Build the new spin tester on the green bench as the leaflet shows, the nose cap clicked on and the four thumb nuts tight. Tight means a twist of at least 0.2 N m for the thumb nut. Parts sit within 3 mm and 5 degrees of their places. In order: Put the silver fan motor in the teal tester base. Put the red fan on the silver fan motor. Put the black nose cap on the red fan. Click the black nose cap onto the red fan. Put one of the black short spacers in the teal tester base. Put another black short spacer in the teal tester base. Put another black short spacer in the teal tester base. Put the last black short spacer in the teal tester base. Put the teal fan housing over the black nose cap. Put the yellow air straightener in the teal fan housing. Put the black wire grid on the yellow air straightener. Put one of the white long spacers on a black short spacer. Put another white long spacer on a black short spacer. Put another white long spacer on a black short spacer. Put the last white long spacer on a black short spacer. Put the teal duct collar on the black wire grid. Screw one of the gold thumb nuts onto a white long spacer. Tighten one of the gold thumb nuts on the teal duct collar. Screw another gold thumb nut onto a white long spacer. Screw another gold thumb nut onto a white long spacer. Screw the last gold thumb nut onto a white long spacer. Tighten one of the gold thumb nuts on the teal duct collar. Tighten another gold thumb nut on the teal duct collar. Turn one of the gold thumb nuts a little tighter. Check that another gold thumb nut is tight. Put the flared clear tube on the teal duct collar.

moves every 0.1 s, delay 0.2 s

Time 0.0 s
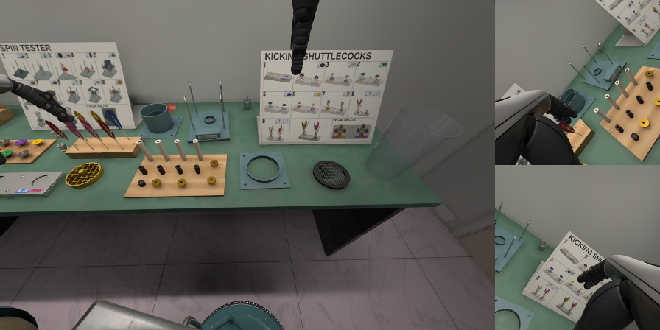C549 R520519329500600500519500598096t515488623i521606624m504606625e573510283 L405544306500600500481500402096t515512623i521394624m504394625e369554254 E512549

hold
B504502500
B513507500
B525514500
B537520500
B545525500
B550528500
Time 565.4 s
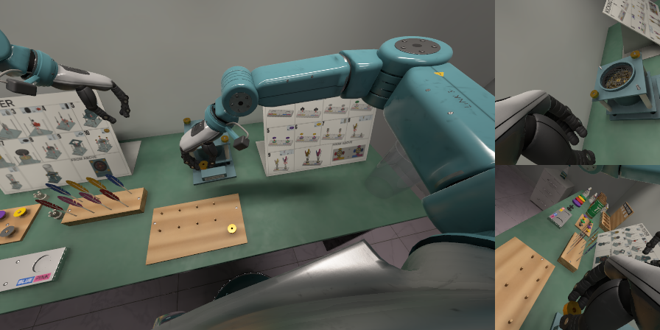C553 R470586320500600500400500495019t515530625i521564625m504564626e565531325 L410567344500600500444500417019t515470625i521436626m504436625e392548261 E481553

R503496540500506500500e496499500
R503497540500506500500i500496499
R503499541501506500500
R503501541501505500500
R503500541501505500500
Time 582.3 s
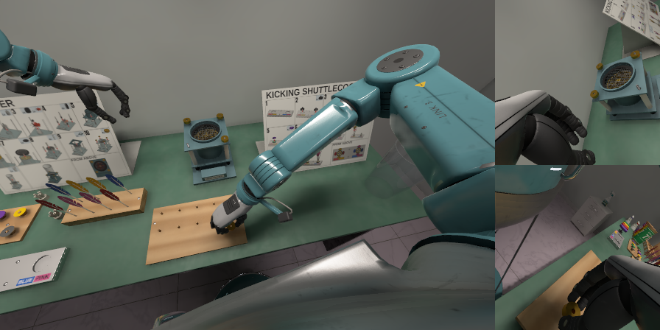C553 R488615286500600501407500462019t516528625i521563625m504563626e567535325 L410567344500600500444500417019t515470625i521436626m504436625e392548261 E481553

R491469518
R485473528e494473494
R480476537500499500500
R479478541t499507499
R479480541499498500500t499507498i500496499
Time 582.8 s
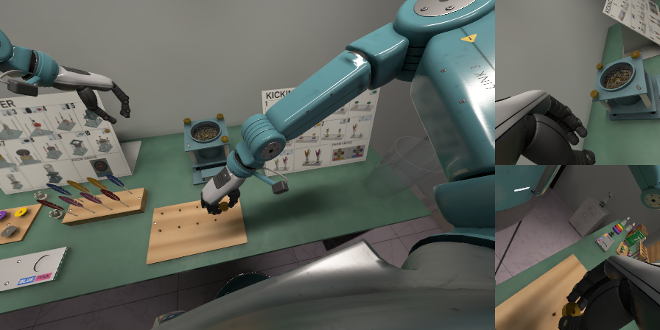C553 R483600296500600501408501461019t516528625i521563625m504563626e565517323 L410568345500600500444500417019t515470625i521436626m504436625e392549262 E481553

R479479543t500508498i500495499
R479479542
R479480540500499500500m500496498
R478482539500498500500e477505502
R477487536
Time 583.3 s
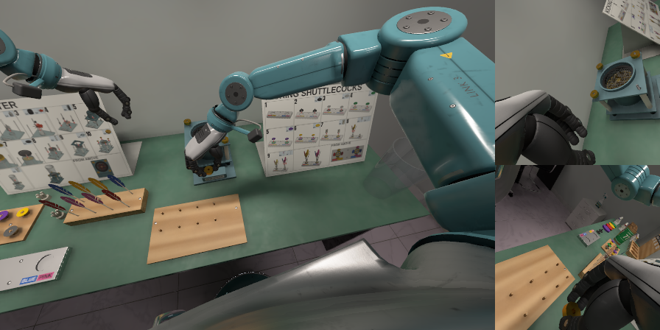C553 R471589318501600500409501459019t515529624i521563626m504563626e562523324 L410569345500600500444500417019t515470625i521436626m504436625e392549262 E481553

R476490533501499500500
R474494530501499500500
R474497527501498500500
R476499524
R480501520
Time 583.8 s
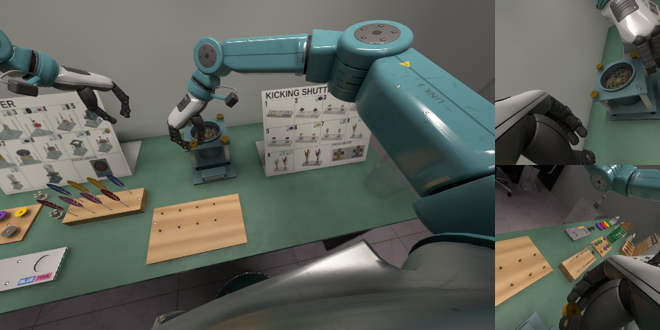C553 R459582335501600500410501456019t515529624i521563626m504562625e547526324 L410568344500600500444500417019t515470625i521436626m504436625e391548262 E481553

R487503513
R493505507501500501500
R497508503m501497499
R499509502t500506499i499497499
hold
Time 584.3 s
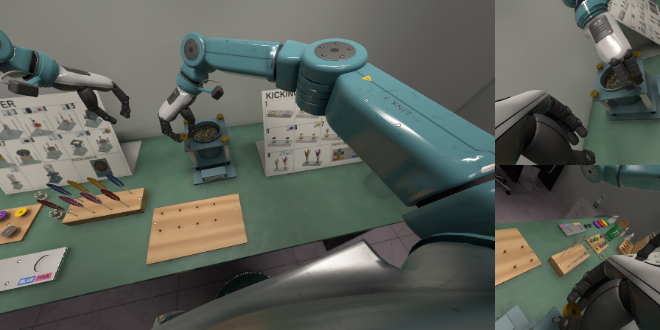C553 R451584342500600500411500455019t515529624i521562626m504562625e533531321 L410568344500600500444500417019t515470625i521436626m504436625e392549261 E481553

R500502500m500497499
Rt501507498
hold
hold
R501501499
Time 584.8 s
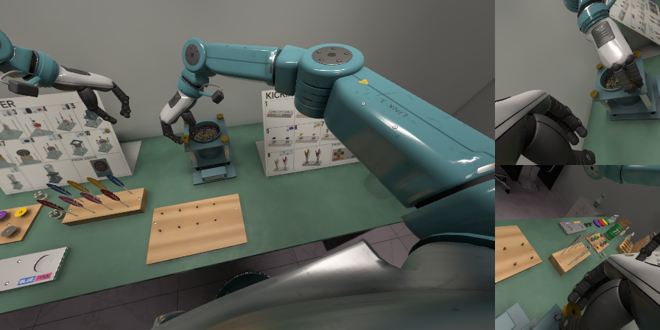C553 R451586343500600501411500455019t515528625i521563626m504563626e532533321 L410568344500600500444500417019t515470625i521436626m504436625e392549261 E481553

R501503498e502497501
R501504498
R500503499
hold
hold
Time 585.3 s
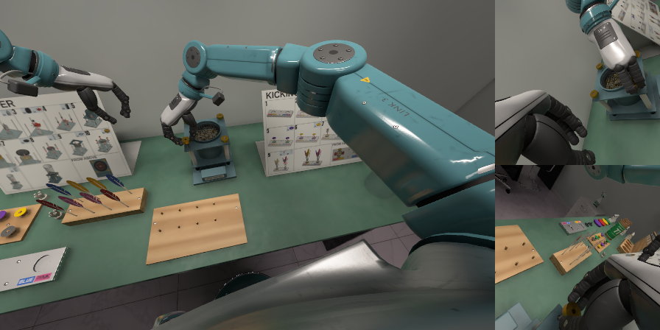C553 R451587342500600501411500455019t516529624i521563626m504563626e533532321 L410568344500600500444500417019t515470625i521436626m504436625e392548261 E481553

hold
R501501500
R501503501
R500504501
R500503500
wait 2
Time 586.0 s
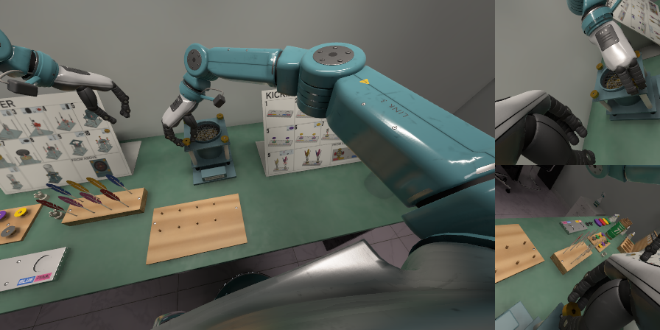C553 R452588342500600501411500455019t516529624i521563626m504563626e533533321 L410568344500600500444500417019t515470625i521436626m504436625e392548261 E481553

hold
R500502500
R500503500
R500504500
R499504500
R499503500
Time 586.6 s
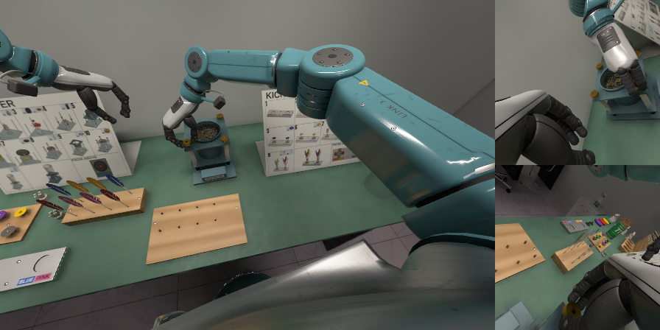C553 R452589342500600501411500455019t516529624i521563626m504563626e533533321 L410568344500600500444500417019t515470625i521436626m504436625e392548261 E481553

R500503500
hold
R500502500
hold
hold
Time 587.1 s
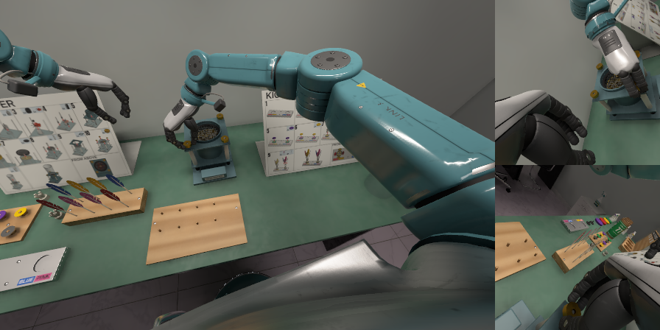C553 R452591342500600501411500455019t516529624i521563625m504563626e533534321 L410568344500600500444500417019t515470625i521436626m504436625e392548261 E481553

R500501500500507499500t500509498i500495499
R500501499500515500500t500510497i500494498
R500501499500518500500t500512497i500494498m500496499
R500501500500518500500t501510498i500496499e512486503
R499501501500518500500
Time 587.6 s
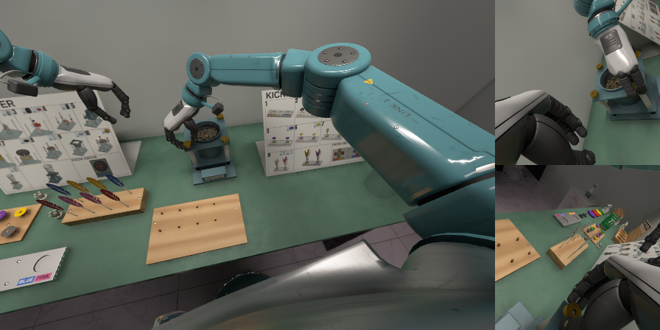C553 R451591342500600501405500468018t515529624i521561625m504563626e536533322 L410568344500600500444500417019t515470625i521436626m504436625e392548261 E481553

R500500501500518500500
R500500500500518500500t502510497i499495498m501495498
R500501500500519500500t502509498i499496499
R500501501500519500500
R500500501500519500500i500496499m500495498e496480495
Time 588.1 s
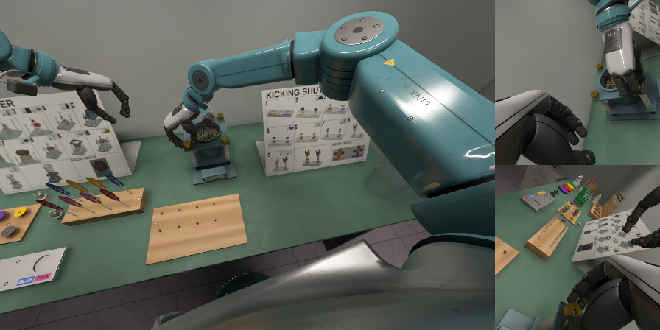C553 R451591341501600501400501501017t515530624i521561625m504563626e541525323 L410567344500600500444500417019t515470625i521436626m504436625e392548261 E481553

R500500500500518500500t501510497i500495498
R500501500500518500500t501511497i500494498m500494498e493483494
R500501500500519500500t501512497i499493498e492485494
R500500501500519500500e493489495
R500500500500519500500
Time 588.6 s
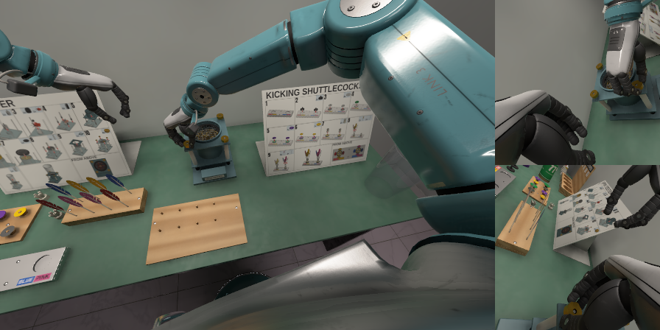C553 R451590341501600501406500534017t516531624i521562625m504563626e539514320 L410567344500600500444500417019t515470625i521436626m504436625e392548261 E481553

R500500500500519500500e492495496
R500501501500519500500e496501499
R500501501500519500500e497505501
R500500501500518500500e496507501
R500501500500518500500e495509502 Le499499499
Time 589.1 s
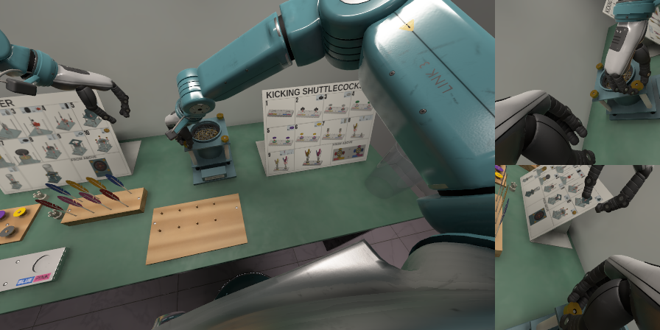C553 R451591341500600501422500563017t516531624i520562625m504563626e535510317 L410567344500600500444500417019t515470625i521436626m504436625e392548261 E481553

R500501500499519500500t500509497i500494498e495509501
R501500500499518500500t500511497i500493498m500493497e494510501
R501500500500511500500t500509497i500494498m500494497
R501500500t501511497i500493498m500493497
hold
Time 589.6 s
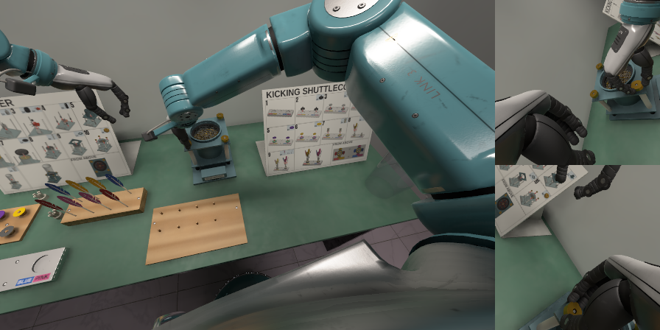C553 R451590341500600500446500584017t516531624i521562625m504563626e533514318 L410567344500600500444500417019t515470625i521436626m504436625e391548261 E481553

Ri499493498
hold
Rt500506499i500497499m500497499
Rt499500500i501500500m500499500
Rt500499500i500501500m500501500
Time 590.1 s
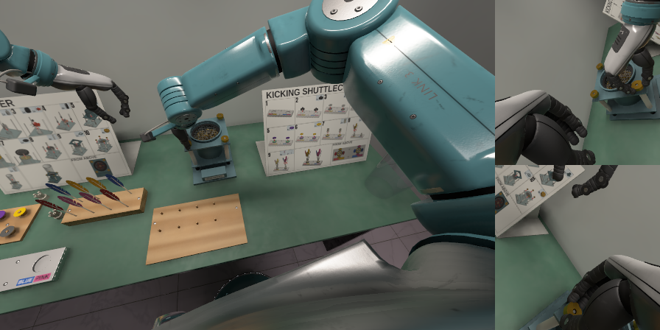C553 R451591342500600501447500585018t516530624i522562625m504564626e532515318 L410567344500600500444500417019t515470625i521436626m504436625e391548261 E481553

Rt500499500i500501500m500502500
Rt500498500i500502500m500502500
Rt500497500i500502500m500503500
Rt500494500i500506500m500505500
Rt500496500m500504499
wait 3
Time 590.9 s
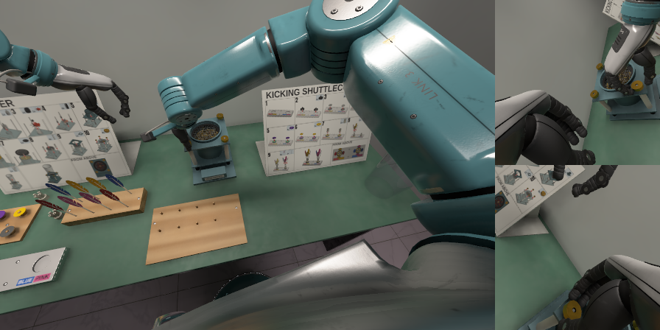C553 R451591342500600500447500585029t516525624i522568625m504569626e532515318 L410567344500600500444500417019t515470625i521436626m504436625e391548261 E481553

hold
R500496500
R500492500500499500500
R500489500500494500500
R500488500500488500500
R500488500500483500500
R500489500500481500500
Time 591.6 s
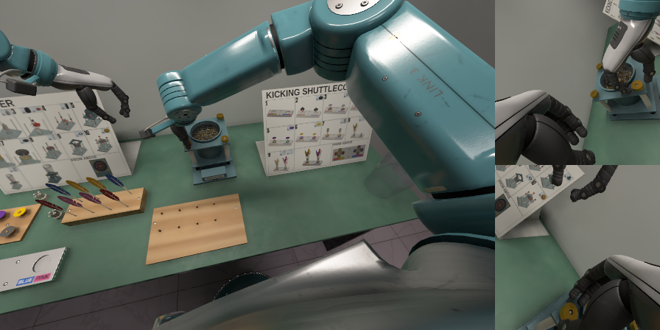C553 R451588342501600500444500583031t516524624i522570625m504570625e533514318 L410567344500600500444500417019t515470625i521436626m504436625e391548261 E481553

R500491501500481500500
R500493501500482500500
R500496500499481500500
R500497500499481500500
R500499500500482500500e507508503
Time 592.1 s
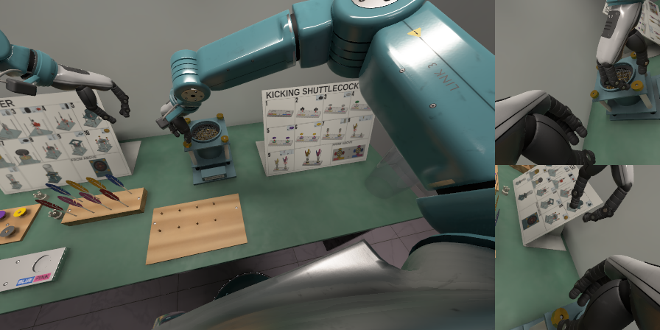C553 R451583342501600501420500561031t516524624i522570625m504570625e540514320 L410567344500600500444500417019t515470625i521436626m504436625e391548261 E481553

R500499500500484500500
R500499499500490501500
R500501500500496500500
R500500501
hold
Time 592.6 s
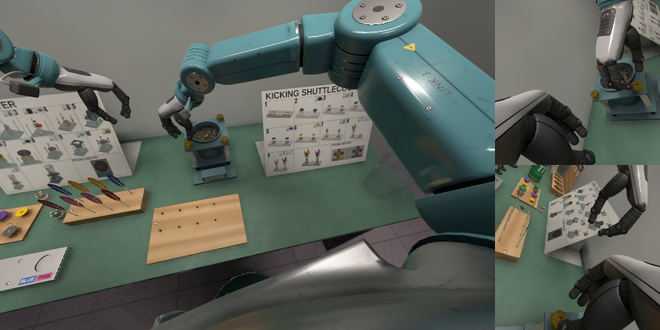C553 R451583342500600500406500535031t516524624i522570625m504570625e543520322 L410568345500600500444500417019t515470625i521436626m504436625e391548261 E481553

hold
hold
R500500500 B501500500
B509504500
B522511500
B534518500
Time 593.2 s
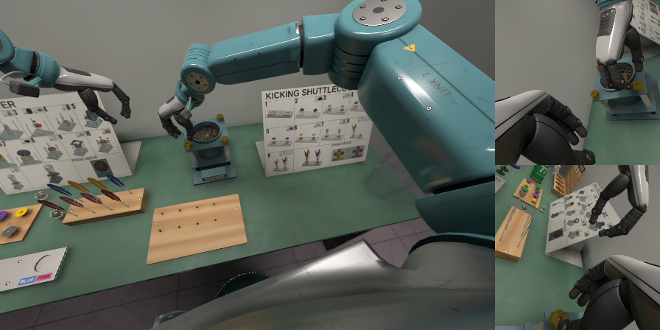C553 R451583342500600501406500535031t516524624i522570625m504570625e543520322 L410568345500600500444500417019t515470625i521436626m504436625e391548261 E481553

B541522500
B541521500
B532516500
B518509500
hold
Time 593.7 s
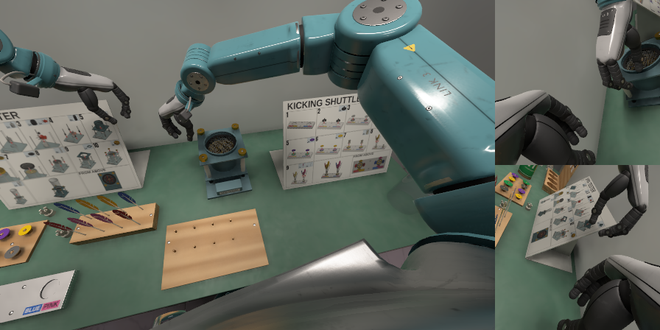C553 R451583342500600500406500535031t516524624i522570625m504570625e545519320 L410568344500600500444500417019t515470625i521436626m504436625e393548259 E481553

hold
hold
hold
hold
hold
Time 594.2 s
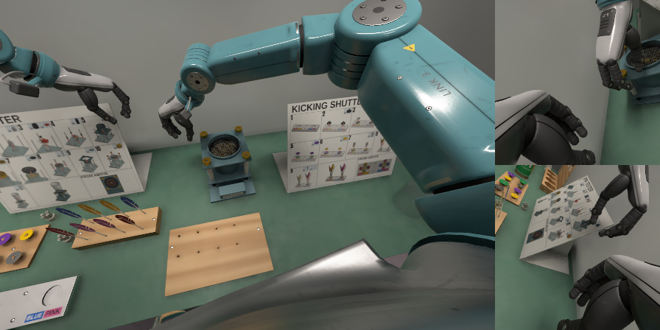C553 R451583342500600501406500535031t516524624i522570625m504570625e543520322 L410568345500600500444500417019t515470625i521436626m504436625e391548261 E481553

hold
R504501504500496500500
R509503509500492500500
R514505514500488500500
R516505516500485500500
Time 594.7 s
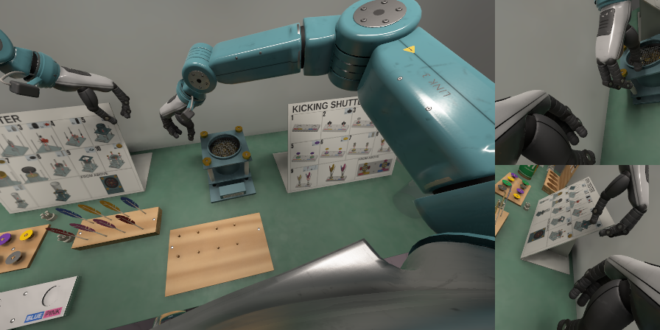C553 R452583343500600501405500531031t516524624i522570625m504570625e544520323 L410568345500600500444500417019t515470625i521436626m504436625e392548261 E481553

R517505517500483500500
R517505517500482500500
R515505514500482500500
R511504511500483500500
R506507506500483500500
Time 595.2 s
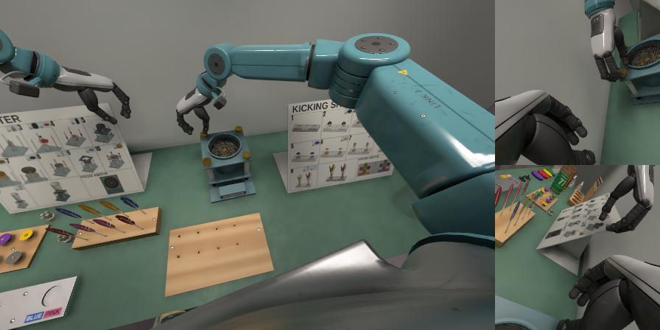C553 R460586352500600500400500503031t516524624i522570625m504570625e549530325 L410568344500600500444500417019t515470625i521436626m504436625e391548261 E481553

R502510502500482499500
R500511500500482499500
R500509500500483500500
R500507500501486500500
R500505500501490500500
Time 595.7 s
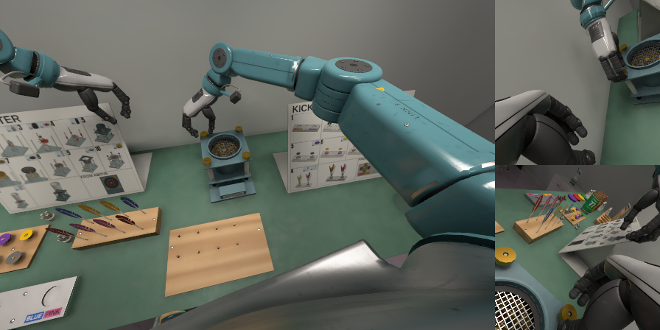C553 R462590354500600500404500471031t516524624i522570625m504570625e544538324 L410568344500600500444500417019t515470625i521436626m504436625e391548261 E481553

hold
hold
hold
Rt500506500i499495500m500495500
hold
Ri500494500m500495500
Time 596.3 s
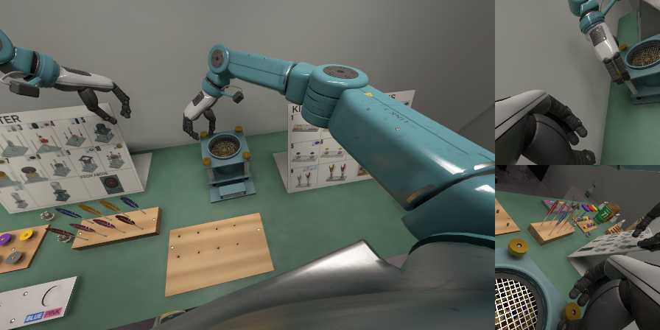C553 R462591354500600501408500460031t516524624i522570625m504570625e539540323 L410568344500600500444500417019t515470625i521436626m504436625e391548261 E481553

Rt499500500i500494500m500495500
R499500500i500494500m500495500
Ri500494500m500495500
Rt500505499i500498499m500500499
Rt501513497i500496498m500499499
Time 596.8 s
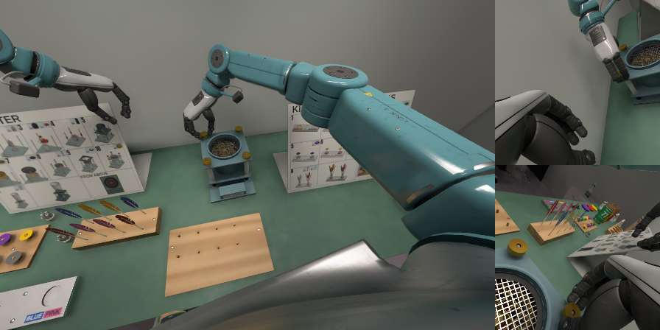C553 R462591354500600501408500460020t515526625i521561626m504562625e539540323 L410568344500600500444500417019t515470625i521436626m504436625e391548261 E481553

Rt501518495i499492497m500497498
Rt501517495
R499500500500499500500i499490496m501495498
hold
hold
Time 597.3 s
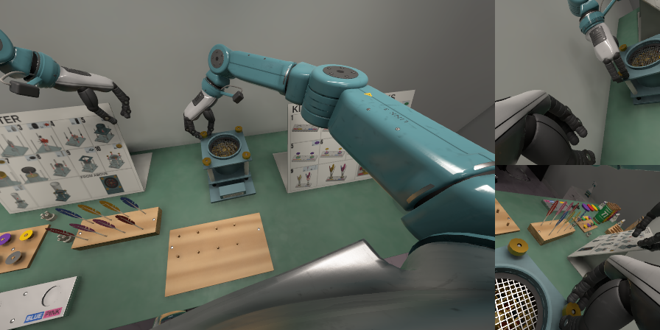C553 R462592354500600501408500460017t516529624i521561626m504563625e539540323 L410568344500600500444500417019t515470625i521436626m504436625e391548261 E481553

hold
R500500500500504500500
R500500500500509500500e511495503
R500500501500514500500
R500501501500518500500
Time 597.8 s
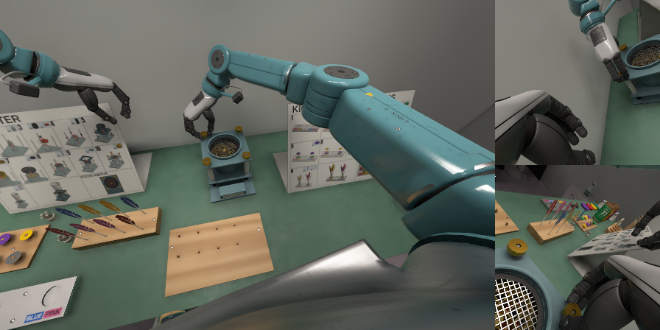C553 R462592354500600501407500463017t515529624i521560625m505562625e539540323 L410568344500600500444500417019t515470625i521436626m504436625e391548261 E481553

R499501500500523500500
R499501500500526500500
R500500501500528501500e517481503
R500500501500529501500
R500500501500530501500
